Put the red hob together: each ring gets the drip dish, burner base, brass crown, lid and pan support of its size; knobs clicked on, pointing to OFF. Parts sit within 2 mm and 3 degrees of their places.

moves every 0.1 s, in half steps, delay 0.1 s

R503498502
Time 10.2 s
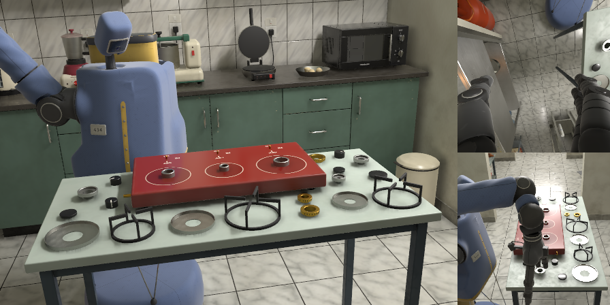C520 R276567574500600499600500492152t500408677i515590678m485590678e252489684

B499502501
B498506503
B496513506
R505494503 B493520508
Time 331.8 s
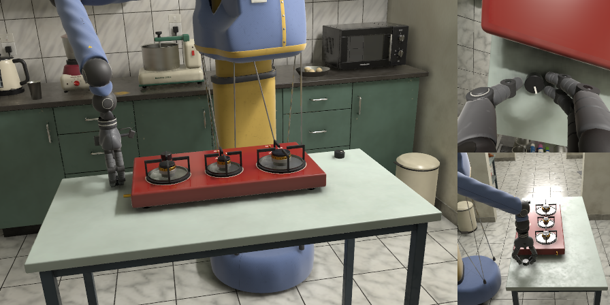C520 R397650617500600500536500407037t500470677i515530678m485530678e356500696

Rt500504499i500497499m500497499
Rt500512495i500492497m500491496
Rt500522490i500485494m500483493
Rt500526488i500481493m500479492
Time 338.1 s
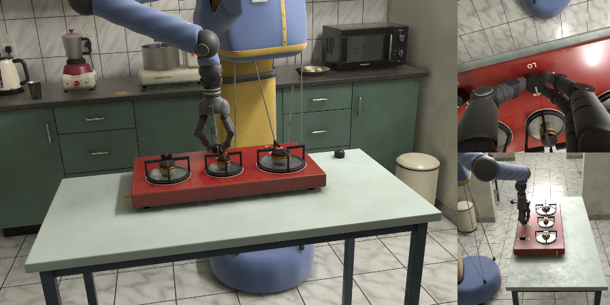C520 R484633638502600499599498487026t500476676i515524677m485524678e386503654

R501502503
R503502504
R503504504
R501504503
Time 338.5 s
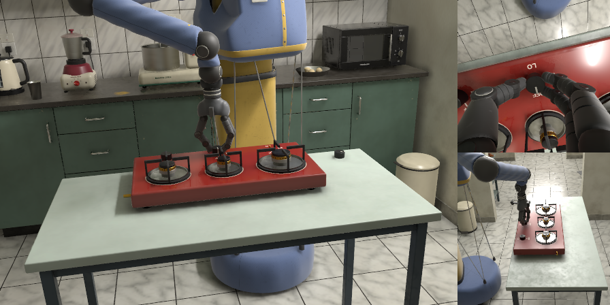C520 R484634638502600499599498487026t500476676i515524677m485524678e386503654

R501504503
R501502503
Rt500517494i500486495m500486495
R501496503t500520492i500484494m500484494
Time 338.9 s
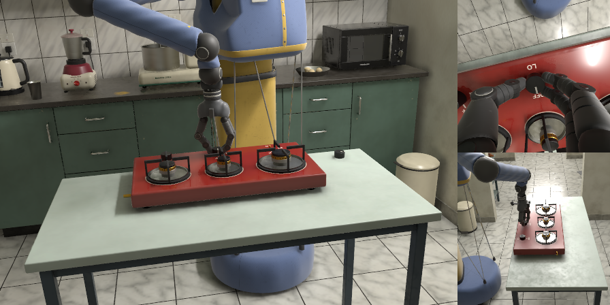C520 R484635638502600499599498487026t500476676i515524677m485524677e386504654

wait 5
Rt500516494i500488496m500487495
R501494503
hold
R501492503t500517493i500486495m500486495
Rt500520492i500484494m500484494
Rt500522491i500482494m500481494
Rt500524490i500481493m500481493
hold
hold
R501496503
hold
hold
hold
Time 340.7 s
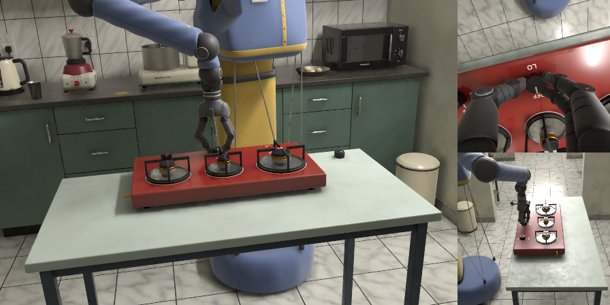C520 R484635638502600499599498487027t500475676i515525677m485525678e386504654

R501496503
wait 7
Rt500519493i500485495m500484495
Rt500507497i500494498m500494498
Rt500499500i500501500m500501500
Rt500498500i500502500m500502500
R501498503t500497500i500503500m500503500
Rt500496500i500504500m500504500
Rt500491500i500509500m500509500
Rt500492500m500509500
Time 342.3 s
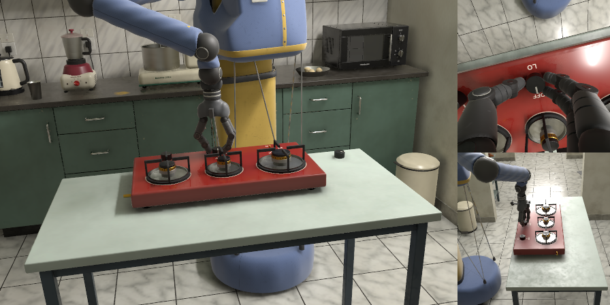C520 R484635638502600499599498487035t500471676i515529678m485529678e386504654

Rm500505500
Rt500497500
hold
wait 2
R501492503
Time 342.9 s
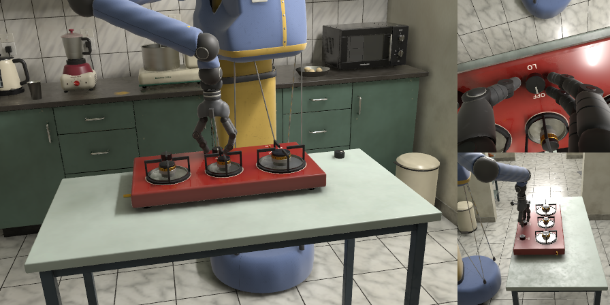C520 R484635638502600499599498487050t500463676i515536678m485536678e386504654

R503486502
R503480502
R501474503
R501466503
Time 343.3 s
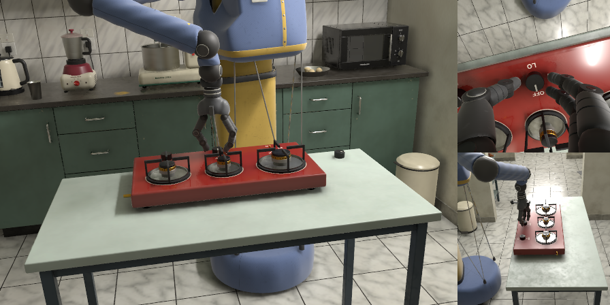C520 R484633638502600499599498487050t500463676i515536678m485536678e386503654

R501464503
R501474503
hold
R501496503500500500500
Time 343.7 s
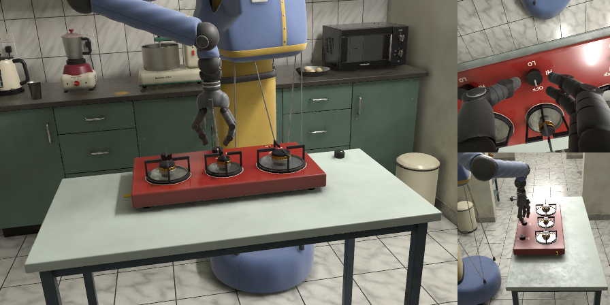C520 R484627638502600498599498487050t500463676i515536678m485536678e384501655

hold
Rt500497500i500503500m500503500
R504486505
R508474507
R526472507
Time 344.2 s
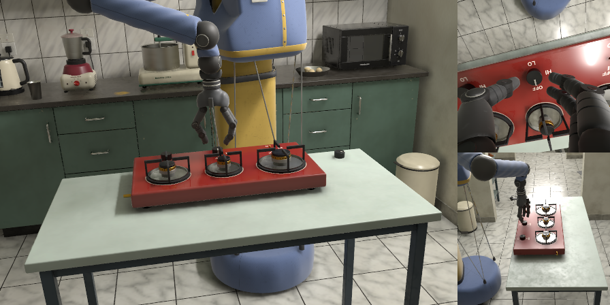C520 R485625639502600499599498487054t500461676i515538678m485538678e384501656

R547476510
R570484514500496500500e557496452
R586492518500490500500e577498440
R596496522500478500500e586500436
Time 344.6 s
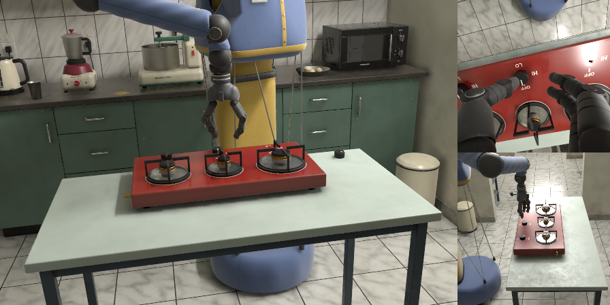C520 R493622640503600498599497488055t500460676i515538678m485538678e391500649

R595496523500470500500
R596496522500466500500
R597494520500466500500
R595496519499466502500
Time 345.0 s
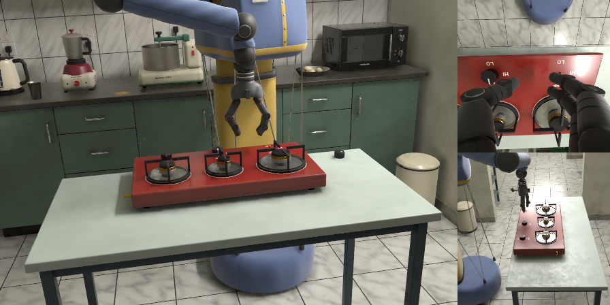C520 R516621644502600499599498511055t500460676i515538678m485538678e411501635

R594498521499464502500e608486451
R595496519500464500500e610466456
R593494518500466500500e606470463
R596496522500466500500
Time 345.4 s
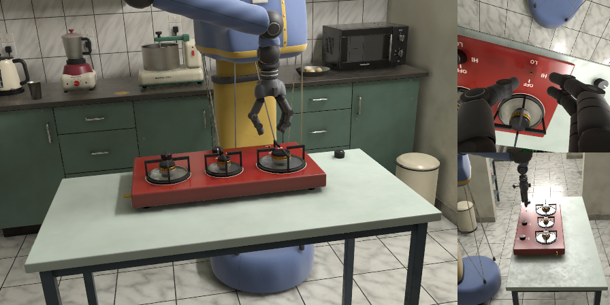C520 R536621647501600499593499536055t500460676i515538678m485538678e435498623

R595502523500464500500
R596500522500464500500
R594502521500466500500e599504487
R594500521500466500500e598500489
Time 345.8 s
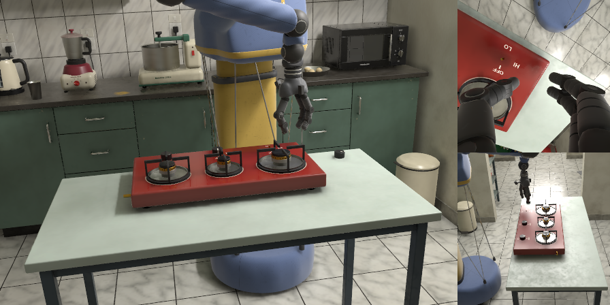C520 R556622650501600500581499559055t500460676i515538678m485538678e459497617

R592498520500466500500e592500495
R593500522500464500500e595508498
R598492518498466499500e596494501
R596502522500466500500
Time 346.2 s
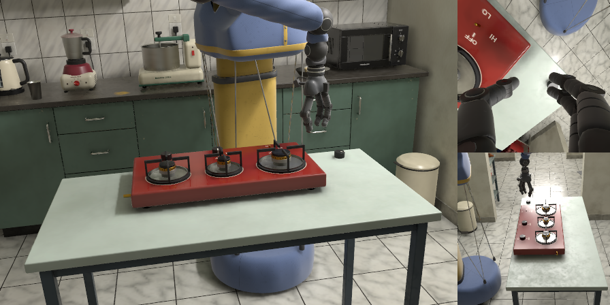C520 R573622653500600500566500575055t500460676i515538678m485538678e481496615

R594500521500466500500
R577528518500474500500
R557554513498486499500
R531570506e530548508
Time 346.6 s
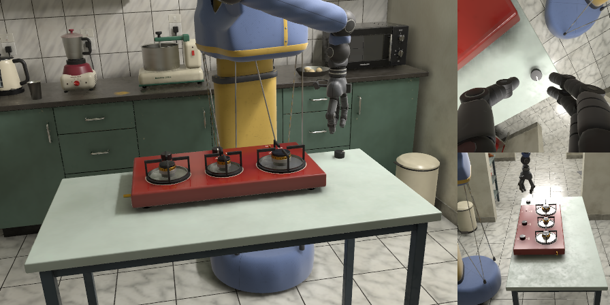C520 R592624656499600501547500589055t500460676i515538678m485538678e502498616

R512570502e513548505
R502560501e501542503
R499548502e496538503
R502526501e495520502
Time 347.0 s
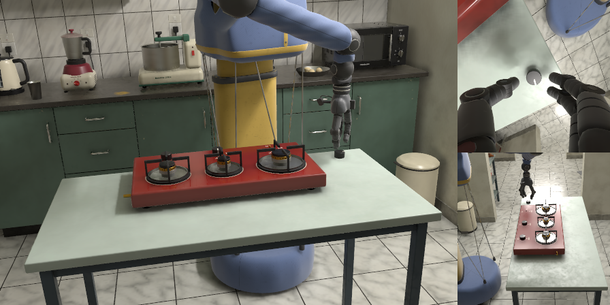C520 R596639657499600500545500589055t500460676i515538678m485538678e508508617

R500518504e497516501
Re497510501
hold
R502496501
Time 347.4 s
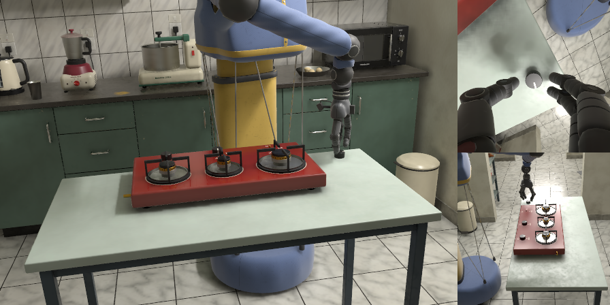C520 R597644657500600500545500589055t500460676i515538678m485538678e508512618

hold
hold
hold
R500502500
R500508500
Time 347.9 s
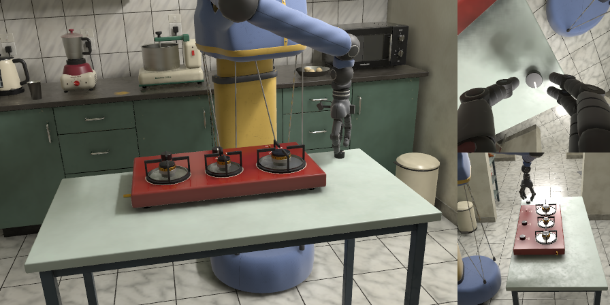C520 R597644657500600500545500589055t500460676i515538678m485538678e508512618

R500512500
R502514501
R502514501
R501514503
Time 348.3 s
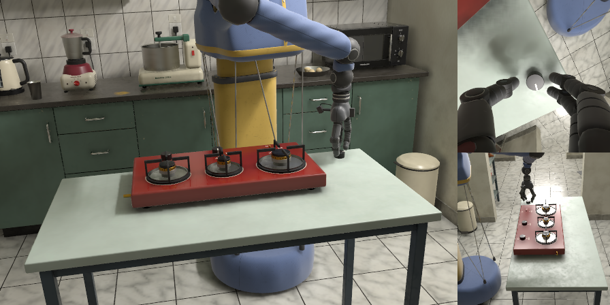C520 R597647656500600500545500589055t500460676i515538678m485538678e508513618

R501512503
R500510504
R501504503
hold
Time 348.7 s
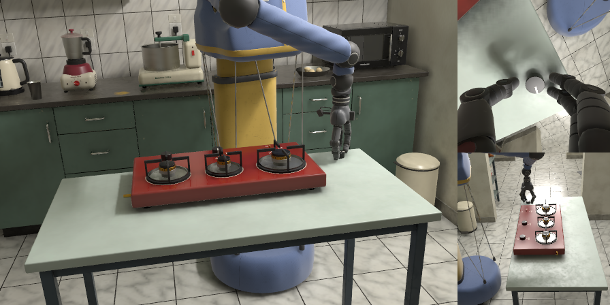C520 R596650656500600500545500589055t500460676i515538678m485538678e508516618

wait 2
Rt500507500i500492500m500492500
Rt500511500i500489500m500488500
Rt500511500i500489500m500488500
Rt500511500i500489500m500488500
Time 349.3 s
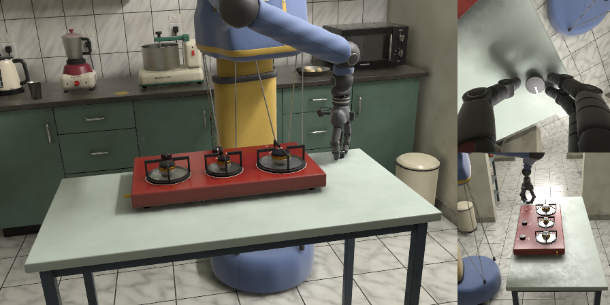C520 R597650656500600500545500589043t500466676i515533678m485532678e508516618

Rt500511500i500489500m500490500
Rt500504499i500497499m500496499
Rt500512495i500493497m500490496
Rt500518492i500488495m500485494
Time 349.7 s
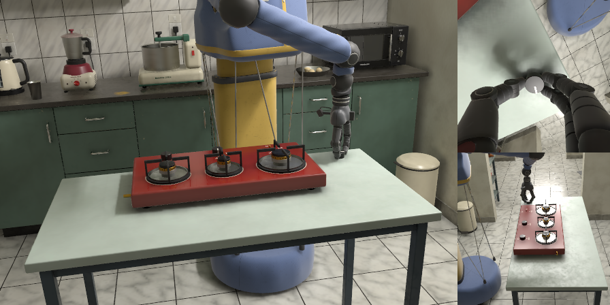C520 R597650656500600500545500589028t500474677i515524678m485525679e508516618

Rt500516493i500489496m500487495
Rt500518494i500487496m500484495
hold
Rt500517494
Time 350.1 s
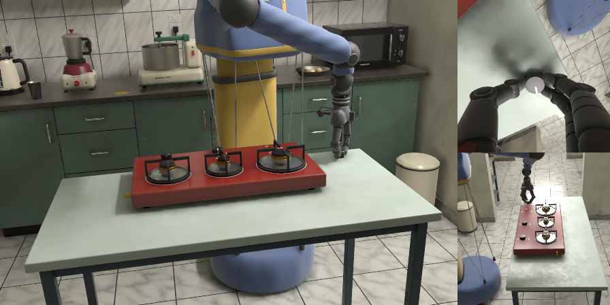C520 R597650656500600500545500589026t500475675i515524677m485524678e508516618

hold
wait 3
R501500503
hold
hold
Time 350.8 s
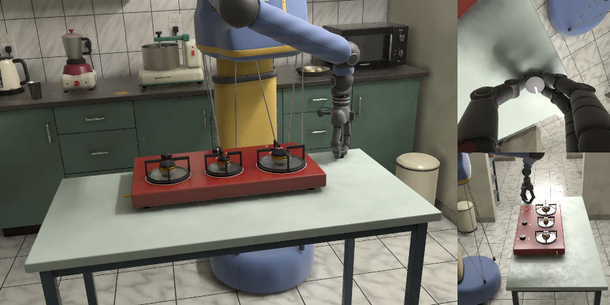C520 R597650656500600500545500589026t500475676i515524677m485524678e508516618

R501494503t500521492i500484495m500481494
R501488503t500517494i500487496m500484495
R501478503e497484496
R501472503e497478496
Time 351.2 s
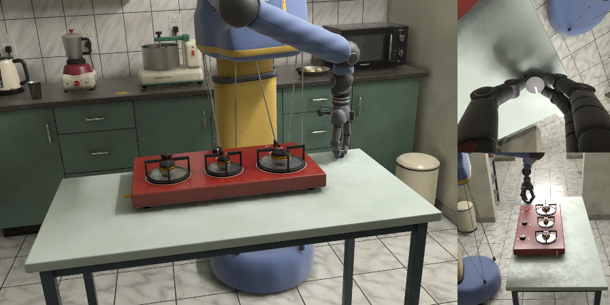C520 R597649656500600500545500589026t500475676i515524677m485524678e508515618

R501462503
R501452503
R501442503500504500500
R501436503502508501500
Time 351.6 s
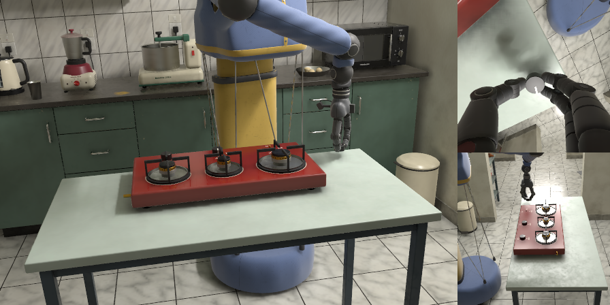C520 R596642656500600500545500589026t500475676i515524677m485524678e507510618

R499432502502520501500t500519493i500486495m500483494
R495432502500532500500t500521492i500484495m500481493e482464495
R480440495499540502500t500524490i500482494m500479492e470466492
R464452494499540502500t500525489i500481493
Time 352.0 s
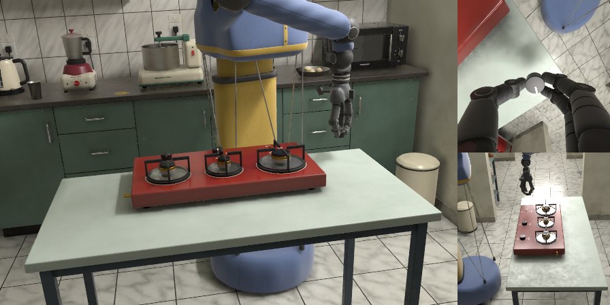C520 R596628656501600500557499582026t500475676i515524677m485524678e504502616

R445472492502540501500m500478492
R435484489500540500500
R431496489502540501500e442460493
R432498490501538503500e444458494
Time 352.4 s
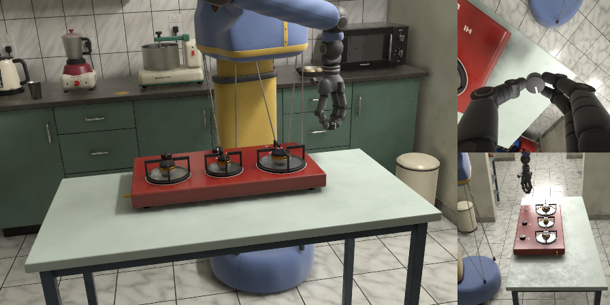C520 R585621654501600500579499562025t500476675i515524677m485524678e492499615

R435494489499538502500e433484497
R431498491500540500500e420506499
R431498491500540500500
R431498491502538501500
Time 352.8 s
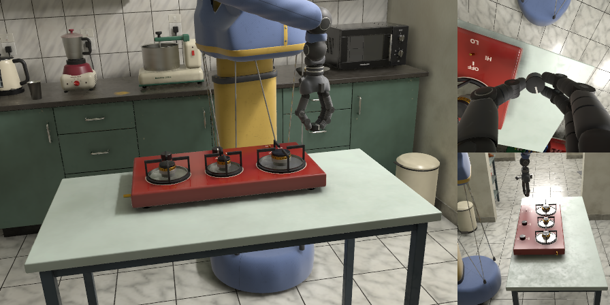C520 R570621652501600500593500536025t500476675i515524677m485524678e478494615

R433496492502538501500
R434498491499540502500t500522491i500482494m500480492
R434498491499540502500t500518494i500486496m500483494e422502509
R435496489500536500500t500520492i500484495m500481493e420496512
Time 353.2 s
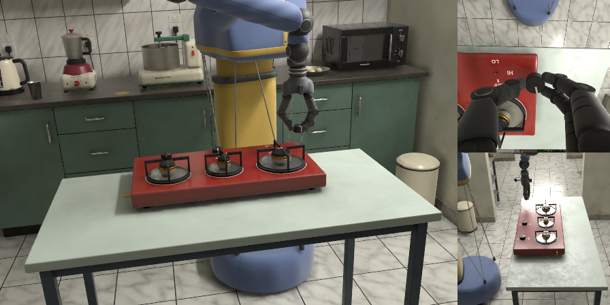C520 R556621650501600500600499508025t500476675i515524677m485524678e462495616

R434496491500526500500t500523491i500482494m500479492
R434500491499514502500t500522491m500480493
R438506493t500517494i500487496m500484495
R446514495
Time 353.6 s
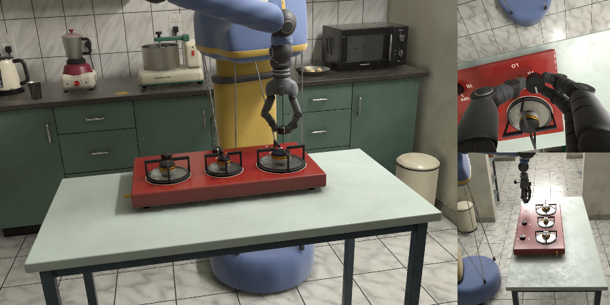C520 R543621648501600500599499489025t500476676i515524677m485524678e446495620

R461524496
R476528498m500484494e470516508
R491528500e486514504
R497524501e490514501
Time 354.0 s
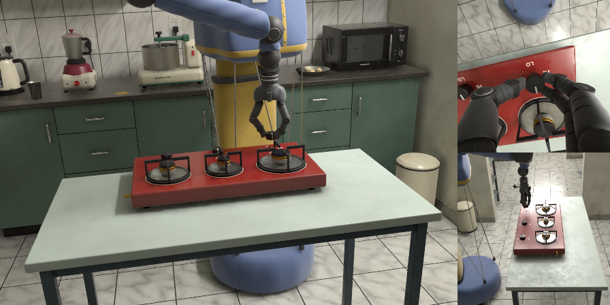C520 R533625646500600500599500488026t500475676i515524678m485524678e437498622

R501516503t500518493i500486495m500483494
R500508504i500487496m500484495
Rt500517494
R501498503
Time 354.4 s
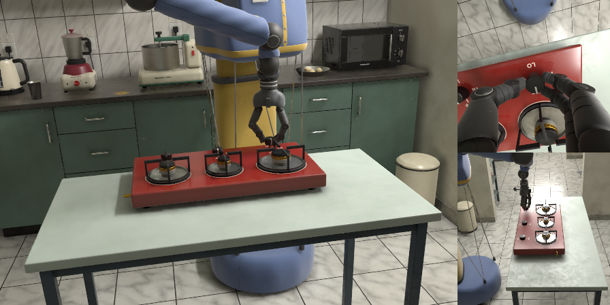C520 R532630646500600500599500488026t500475676i515524678m485524678e437500622

hold
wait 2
R501498503
R499500502
R499500502501502498500
